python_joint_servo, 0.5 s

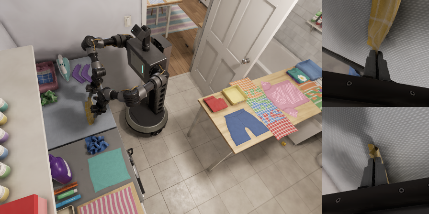R joints 112 -1 -120 97 -67 -7 112, 584 -55 924, 44 -11 -89, -86 23 -45, 2. L joints 109 22 -119 98 -52 -9 60, 639 152 925, 44 -12 -89, -86 23 -45, 2. Torso joints 680. Base. Camera 767 1013 2238, -40 -40 -83, -80 60 9
right.servo_j([1.958, -0.023, -2.099, 1.696, -1.166, -0.115, 1.952])
right.gripper.move(0.002)
left.servo_j([1.899, 0.388, -2.082, 1.708, -0.916, -0.157, 1.050])
left.gripper.move(0.002)
torso.move(0.680)
base.move(0.000, 0.000, 0.000)

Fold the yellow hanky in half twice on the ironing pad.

right.servo_j([1.905, -0.153, -2.150, 1.849, -1.270, -0.342, 2.256])
right.gripper.move(0.003)
left.servo_j([1.825, 0.482, -2.112, 1.960, -0.833, -0.523, 1.108])
left.gripper.move(0.003)
